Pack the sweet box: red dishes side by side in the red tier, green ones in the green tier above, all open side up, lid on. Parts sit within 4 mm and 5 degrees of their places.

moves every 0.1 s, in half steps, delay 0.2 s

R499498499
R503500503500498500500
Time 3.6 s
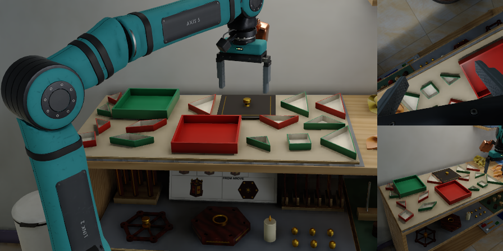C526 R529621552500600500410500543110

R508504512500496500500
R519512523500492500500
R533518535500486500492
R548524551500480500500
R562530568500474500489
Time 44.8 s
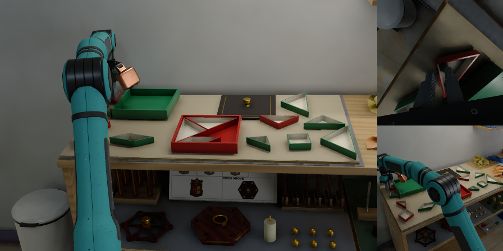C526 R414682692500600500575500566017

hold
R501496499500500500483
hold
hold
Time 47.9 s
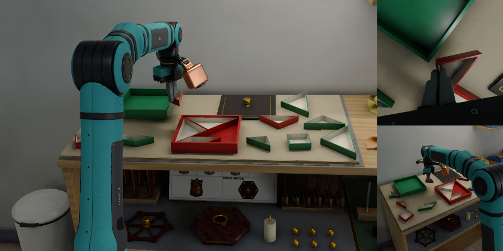C526 R483666643500600500578500562002

R612500415
R612498418500502497500
R611500419
R605500422499502499500
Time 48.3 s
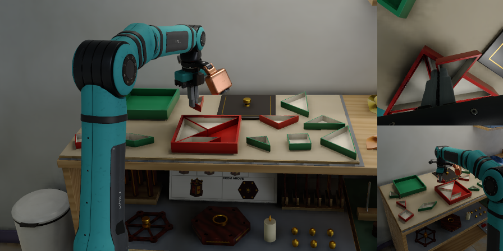C526 R499667631499600501579500561002

R598500426499502499500
R582506438
R563516453499502499500
R539522472
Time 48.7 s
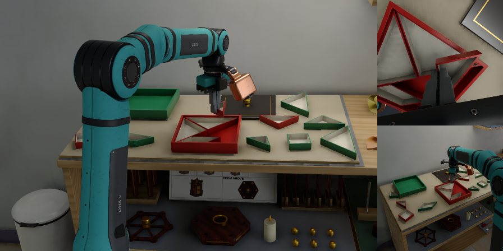C526 R516667618499600500580500560002

R520522487
hold
hold
R499500499
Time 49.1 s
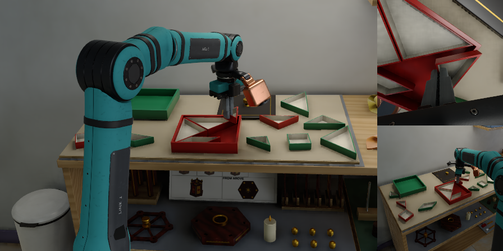C526 R522671614500600500580500560002

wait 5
R497498500
hold
hold
hold
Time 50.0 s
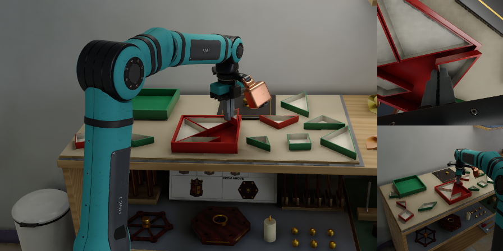C526 R522671614500600500580500560002

R499502499
R499506499
R500516500
R500522500
R499528499
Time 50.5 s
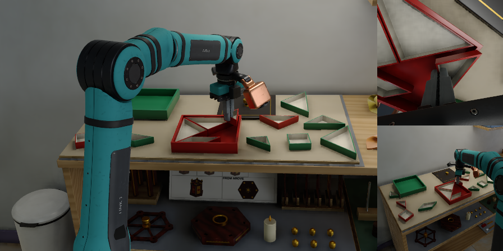C526 R522672614500600500580500560002

R499528499
R499522499
R499516499
hold
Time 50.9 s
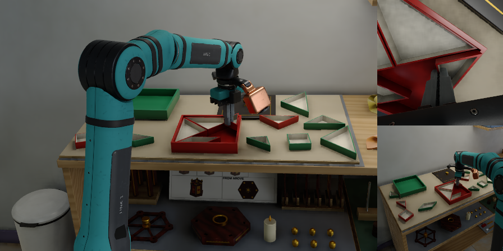C526 R522678614500600500580500560002

hold
hold
hold
R500498500
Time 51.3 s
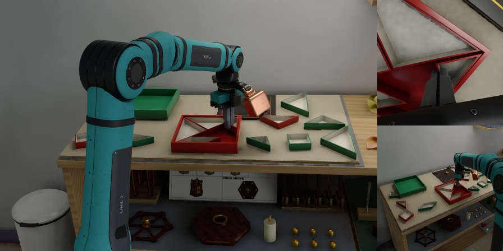C526 R522679614500600500580500560002

R501500501
R501500501500502500500
R500502500
R499502499
R499504499
hold
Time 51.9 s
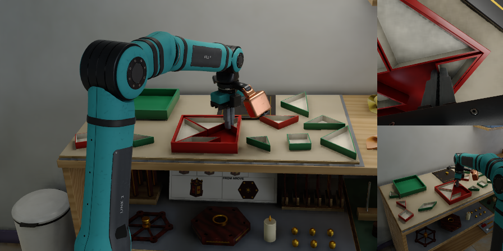C526 R522679614500600500581500559002

hold
hold
hold
R499498499501500499514
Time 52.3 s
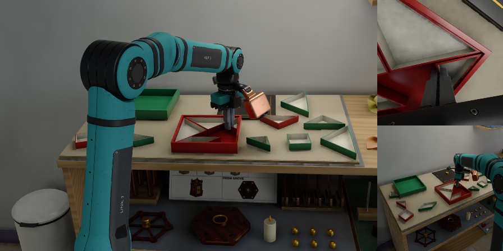C526 R522680614500600500581500559002

R499498499501500499510
hold
hold
hold
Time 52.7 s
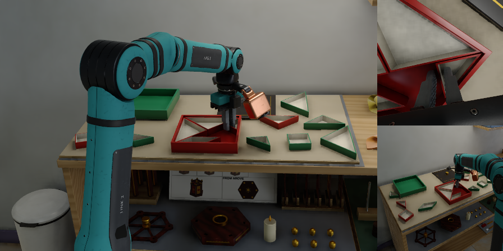C526 R522680614500600500581500559012

hold
R499486499
R499474499
R503454500500498500500
R514440503500492500500
R542442513500480500500
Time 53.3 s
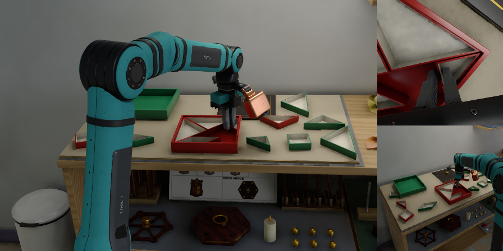C526 R522678614500600500581500559012

R570454523500468500505
R591474530500460500500
R599488534500456500500
R602496534500454500500
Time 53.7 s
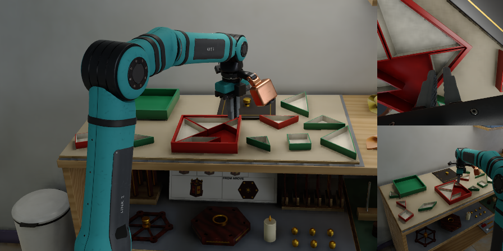C526 R530669617500600500573500568017

R602498534500452500500
R603496535500452500500
R602494534501452499500
R598494532501454499504
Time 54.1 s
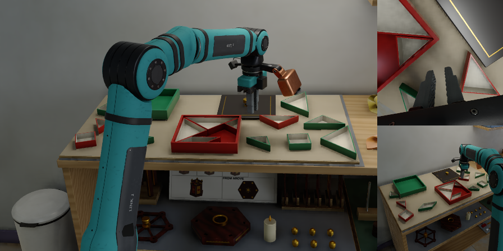C526 R547669623500600500552500585017

R592496529501458499500
R580502527501464499497
R566506521501470499500
R543512514501480499500
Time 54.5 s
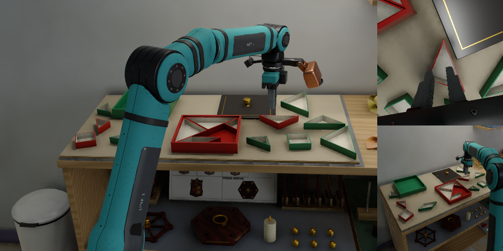C526 R563668628500600500529500596021

R524514508
R508510503
hold
hold
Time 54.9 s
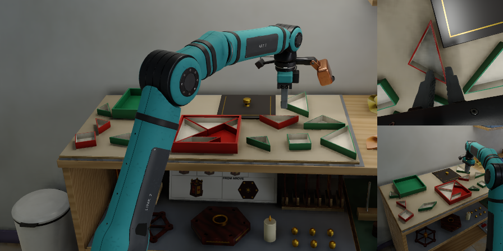C526 R570671631500600500518500598018

hold
R499498499
hold
R499502499
R497506500
R499518501
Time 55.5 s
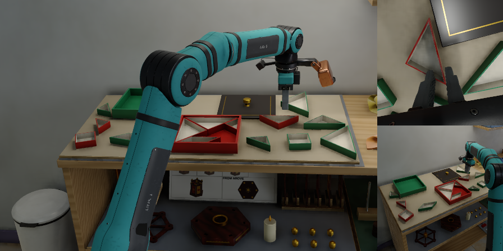C526 R571671631500600501518499598018

R497530503500498500500
R499540501
R499542501
R499534501
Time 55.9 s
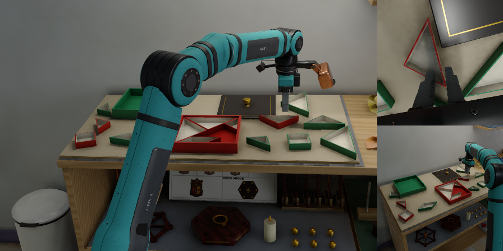C526 R571675631500600500517500598018

R500526500
R499514499
R499506499
hold
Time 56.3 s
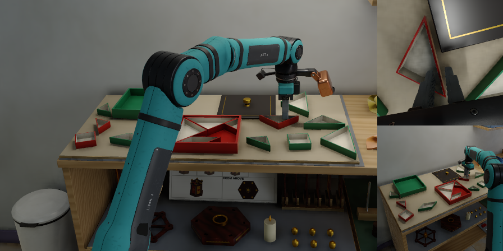C526 R571682631500600500517500599018

hold
hold
R497496500500500500482
hold
hold
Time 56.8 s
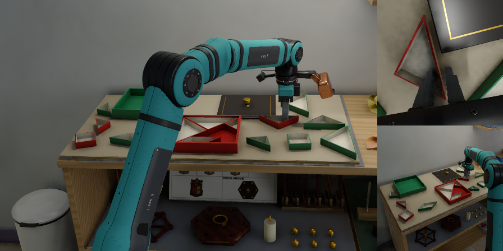C526 R571682631500600501517499599018

hold
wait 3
R499486499
R499474499
R499452499
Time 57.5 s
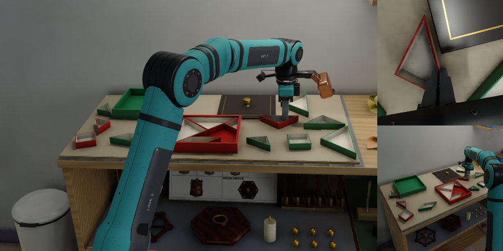C526 R571682631500600500517500599002

R493436495499498499500
R472428482499490499500
R447430467500478500500
R423450449500468500500
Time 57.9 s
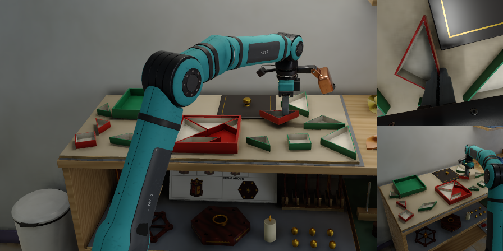C526 R570675631500600500516500599002

R405472438500460500500
R396490432500456500500
R395494431500454500500
R394494429500454500500
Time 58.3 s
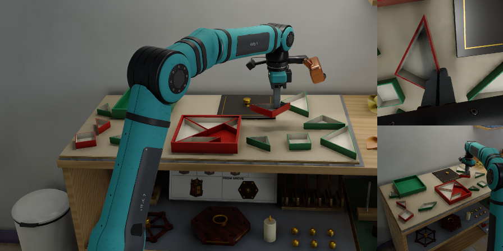C526 R558668623500600500498500600002

R392494431499454501500
R394494432499454501500
R398496434499454501500
R402496435500456500500
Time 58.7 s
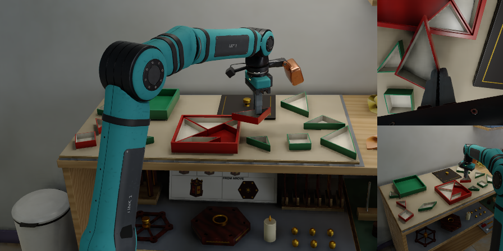C526 R541667612500600500472500596002

R408498438500458500500
R421504447500464500500
R438512457500472503500
R459518473500482503500
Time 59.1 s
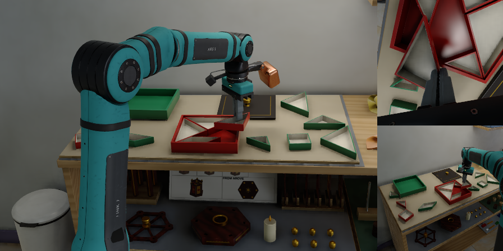C526 R524667601501600500447500585002

R478520485
R492514494
hold
hold
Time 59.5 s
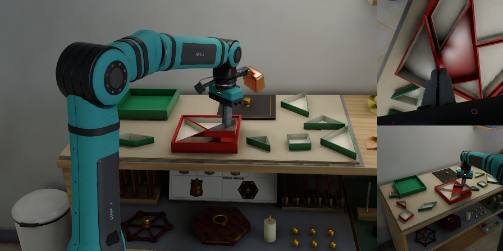C526 R519670598500600500441500580002

hold
R500502500
R499508501
R499518501
R499524501
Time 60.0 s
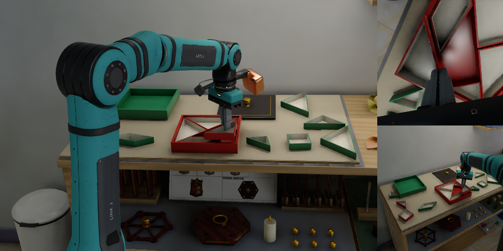C526 R519671598499600500441500580002

R499522499
R499518499
hold
hold
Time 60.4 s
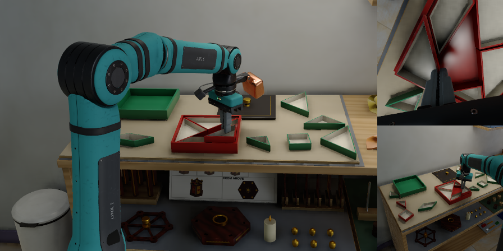C526 R519675598499600500441500580002

hold
hold
R499500499
R500504500
R500506500
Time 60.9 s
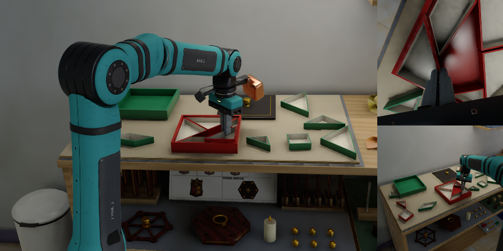C526 R519676598500600500441500580002

R500508500
R500510500
R501510499
R501510499501498499500
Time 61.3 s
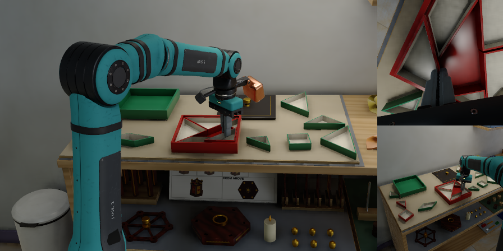C526 R519678598499600500441500580002

R501510499
R499508499
R499506499
hold
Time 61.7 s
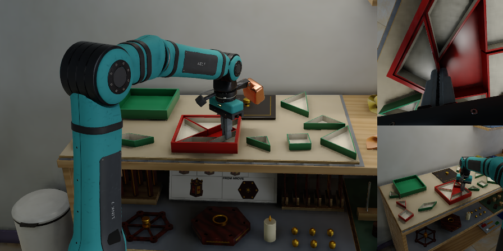C526 R519680598500600501440499580002

hold
hold
R499500499500500500514
R499500499500500500510
hold
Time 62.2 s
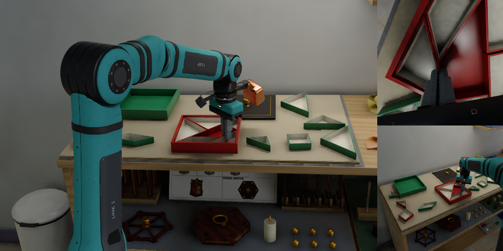C526 R519680598500600500440500580002

hold
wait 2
R499486499
R499474499
R497454500
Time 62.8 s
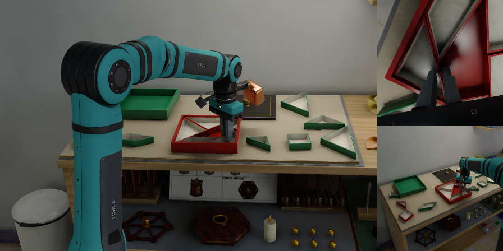C526 R519681598500600500440500580012

R490442501
R463440513500496500500
R428450523500492500500
R400466533500488500500
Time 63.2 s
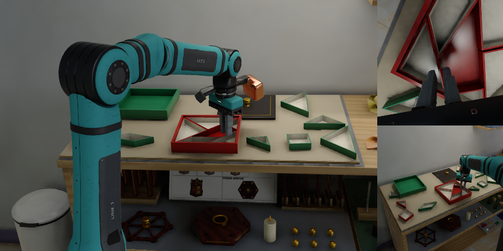C526 R519674598500600500440500580012

R384480537500488500500
R378490539500486500500
R378496542500486500504
R378496545500486500500
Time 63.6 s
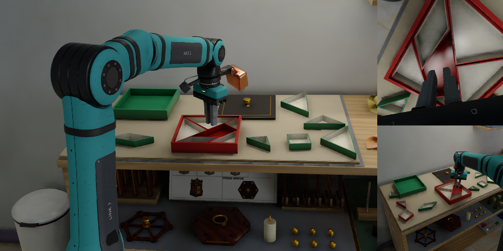C526 R503669604500600500435500576012

R377496546501486501500
R377496543501486501500
R378498542501486501500
R378498542501486501500
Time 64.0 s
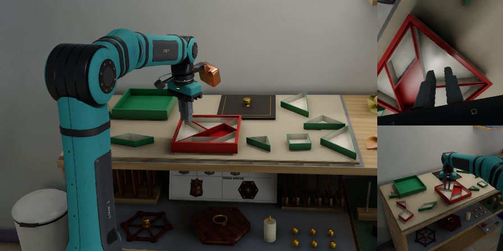C526 R483668611501600500429501571016

R377500543501486501500
R377500543501486501500
R375502542500486503500
R377500541499486501500
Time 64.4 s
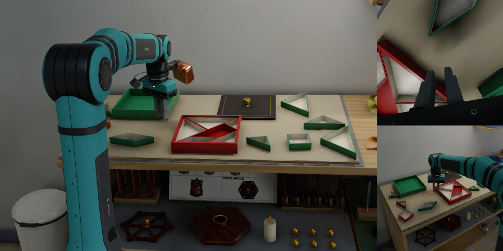C526 R461668620501600500423500564016

R377500541499486501504
R377498541501486501500
R378498539501486501497
R381498536501488501500
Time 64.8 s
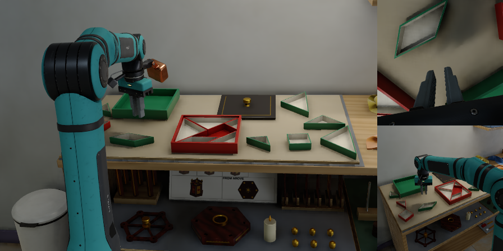C526 R443669626501600500419501558020

R390500534501488501500
R407506529501490501500
R428512526501492501500
R455518517
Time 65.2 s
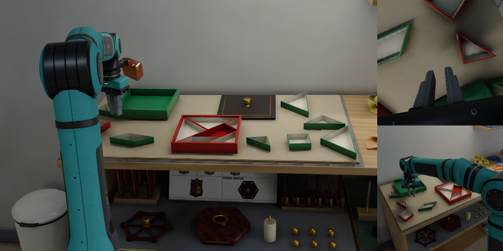C526 R424669632501600500415501552017

R477518508
hold
hold
hold
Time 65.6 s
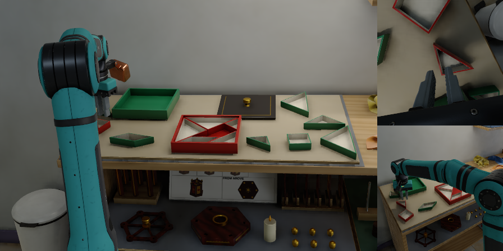C526 R417672635501600500413500550017

hold
hold
hold
R501498499
R503498497
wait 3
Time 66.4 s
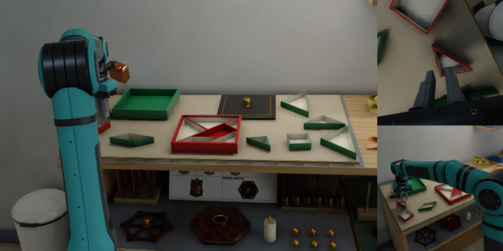C526 R417672635500600501413500550017

R502502496
R503510494
R503520492500498500500
R502530490
R502534493
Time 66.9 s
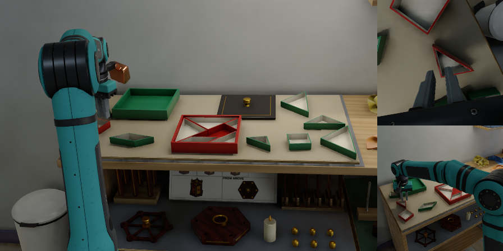C526 R417673635500600501413500550017

R500534494
R502528496
R502518496
R500510497
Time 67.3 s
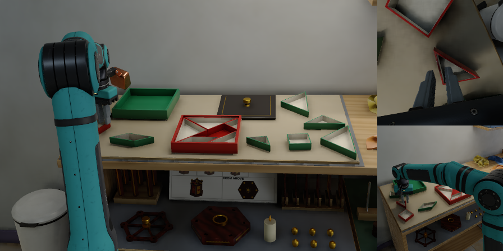C526 R417680634500600500413500549017

hold
hold
hold
hold
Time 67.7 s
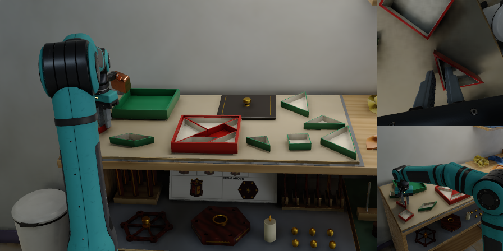C526 R417681634500600500413500549017

R501496499500500500483
hold
hold
hold
hold
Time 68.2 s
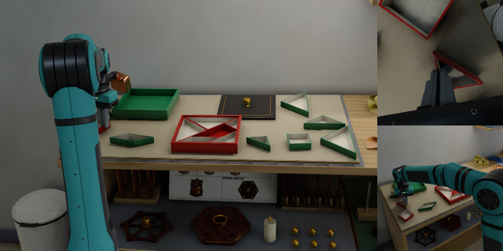C526 R417681634500600500413500549002

hold
R501486499
R501474499
R500454497
R504440496500498500500
